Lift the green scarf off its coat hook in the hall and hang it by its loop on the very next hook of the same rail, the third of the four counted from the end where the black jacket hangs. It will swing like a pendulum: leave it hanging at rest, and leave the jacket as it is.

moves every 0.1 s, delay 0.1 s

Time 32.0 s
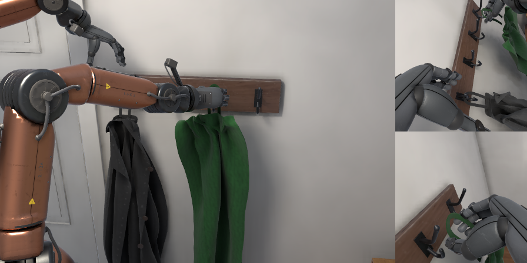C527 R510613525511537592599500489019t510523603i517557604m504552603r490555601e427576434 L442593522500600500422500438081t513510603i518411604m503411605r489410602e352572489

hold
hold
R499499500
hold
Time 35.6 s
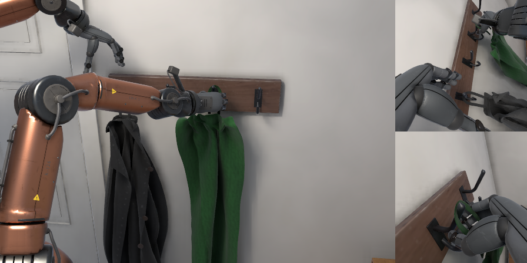C527 R511622539512536592599498488007t513532602i518555605m504548602r490546599e428585450 L441592521500600500422500438081t513510603i518411604m503411605r489410602e352572489

Rt501500500r499504502
Rt499493503i499498501m499507504r499509503
Rt499492503m499508504r499510503
R500513510t499491503i499497501m499510505r499512504
R500512509t499491502i499494500m498510504r499514504
R500510508t500491502i499492499m498511504r498515504
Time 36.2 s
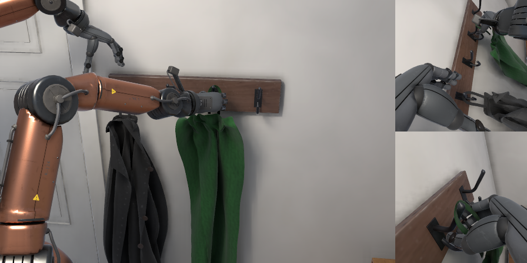C527 R511622538511536592599498488012t512529604i518559606m504548604r490547600e428585450 L441592521500600500422500438081t513510603i518411604m503411605r489410602e352572489

R500510508t500490501i498490498m498512503r498516504
Ri498489498m498513503r498517504
Rt501489501i498489498m498514503r498519504
R502502504500500500500t501488501i499489498m498514503r498520504
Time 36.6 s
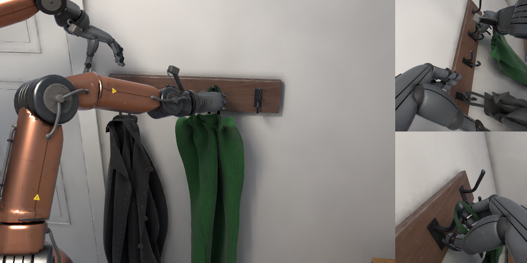C527 R511621539511536592599499489013t512528604i517558606m504550605r490548601e428585449 L441592521500600500422500438081t513510603i518411604m503411605r489410602e352572489

Ri500489498m498513503r498518503
Rt501493501i500492498m499507501r499510501
Rr499508501
Rt502494501m500506501r499506500 L498499496
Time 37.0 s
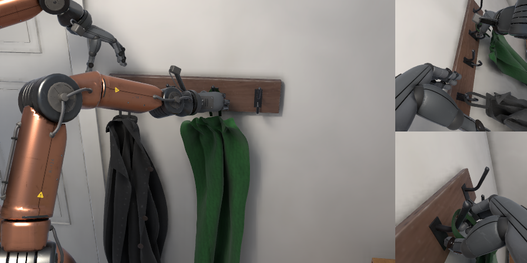C527 R512622540511537592599499489018t511523604i517551605m503556606r489560604e428585449 L442593523500600500422500438081t513510603i518411604m503411605r489410602e352572489

Rt503495501i501496499m500505501r499504500
R500500500t503496501r500503500
Rt503493501i501501500m500507501r500505500
hold
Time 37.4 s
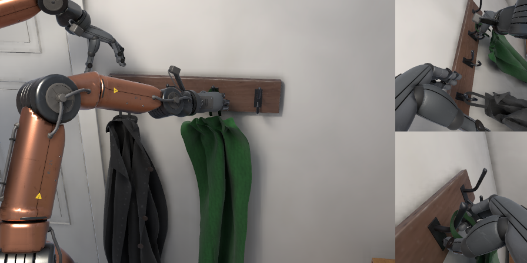C527 R512622540511537592599499489018t512522605i518551605m503556606r489560603e428585449 L442593523500600500421500438081t513510603i518411604m503411605r489410602e352572489

Rt502490500i500505499m500510500r500506500
Ri500505499
Rt502491500i500506499r500502500
Ri500505501m501503500r500501500 L500500500
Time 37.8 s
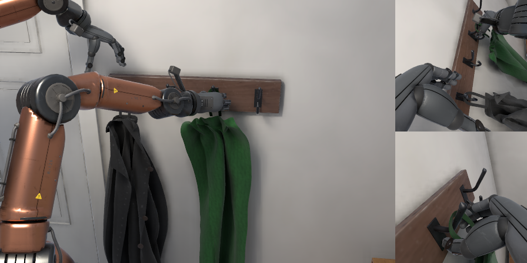C527 R512622539511537592599499489029t514518604i518554604m503564606r489564603e428585449 L442593522500600500421500438081t513510603i518411604m503411605r489410602e352572489

Rt501491500i500508501m501499499r500498499
Rt500492500i500509501m500496499r500497499
Rt499492500i500510501m500498500r500500499
Ri500510501r500501500
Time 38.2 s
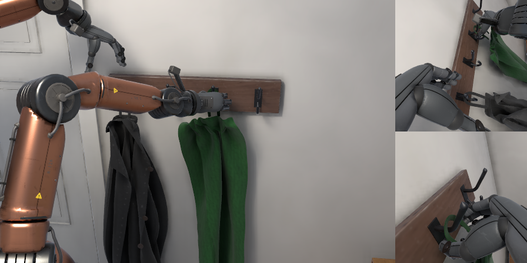C527 R512622540511537592599499489035t514514604i517560604m503563605r489563602e428585450 L442593522500600500422500438081t513510603i518411604m503411605r489410602e352572489

Rt499491500i500512501m500503500r500503500
Rt498491500i501512501
Rt498488500i501515500m500504500r500504500
Rt498487500i501516500
